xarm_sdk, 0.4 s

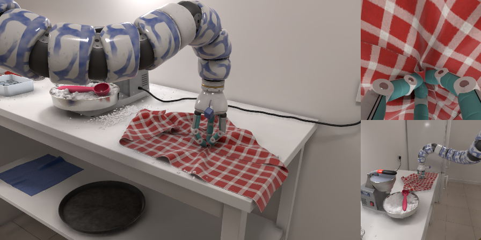R 613 -500 17, 0 0 -100, 9 100 0, 0, tips 0 -5 146, 11 6 146, -4 3 147. Camera -137 -893 406, 78 51 -36, 56 -83 3
arm.set_servo_cartesian([613.2, -500.0, 17.2, 179.9, -0.2, 174.6])
arm.set_gripper_position(0)
arm.move_thumb(0.0, -5.2, 146.0)
arm.move_index(11.3, 6.5, 145.9)
arm.move_middle(-4.3, 3.0, 146.8)

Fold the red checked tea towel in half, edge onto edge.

arm.set_servo_cartesian([614.1, -501.0, 24.1, 179.9, -0.2, 174.6])
arm.set_gripper_position(275)
arm.move_thumb(0.0, 26.8, 122.0)
arm.move_index(-26.0, -14.8, 110.2)
arm.move_middle(32.0, -18.3, 105.8)
